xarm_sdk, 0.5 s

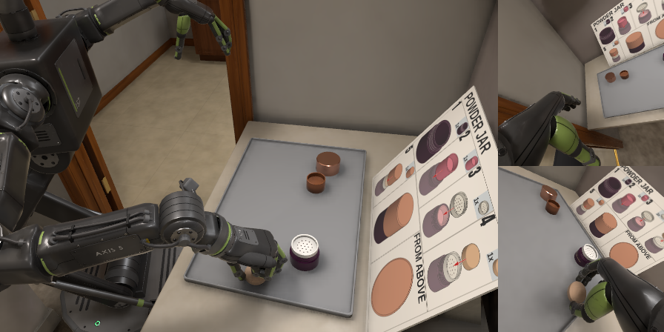R 491 -484 31, 0 0 -100, 98 17 0, 36, tips 15 20 124, 24 71 125, 6 71 125, -10 41 59, -21 39 54. L 425 -32 281, 0 0 -100, -100 0 0, 96, tips 15 12 123, 21 -106 124, 4 -106 125, -13 -107 122, -28 -104 102. Camera 485 -900 624, 2 77 -63, 99 -9 -7
right.set_servo_cartesian([491.5, -484.2, 31.0, -180.0, 0.2, 100.0])
right.set_gripper_position(321)
right.move_thumb(15.4, 20.2, 124.3)
right.move_index(23.6, 71.4, 125.3)
right.move_middle(6.2, 71.4, 125.5)
right.move_ring(-9.8, 40.7, 59.4)
right.move_little(-21.0, 39.4, 54.0)
left.set_servo_cartesian([425.4, -32.4, 281.4, 179.8, 0.1, -90.0])
left.set_gripper_position(850)
left.move_thumb(15.0, 12.0, 123.1)
left.move_index(21.1, -105.6, 124.2)
left.move_middle(4.0, -106.2, 125.3)
left.move_ring(-12.6, -106.9, 121.5)
left.move_little(-28.2, -104.4, 102.2)

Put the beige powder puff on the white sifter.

right.set_servo_cartesian([549.7, -464.8, 77.1, -179.9, 0.2, 100.0])
right.set_gripper_position(192)
right.move_thumb(16.3, 31.5, 121.8)
right.move_index(22.7, 65.0, 124.2)
right.move_middle(6.2, 65.1, 123.9)
right.move_ring(-9.8, 42.2, 56.5)
right.move_little(-21.2, 40.6, 51.3)
left.set_servo_cartesian([425.5, -32.2, 281.4, 179.9, 0.0, -90.0])
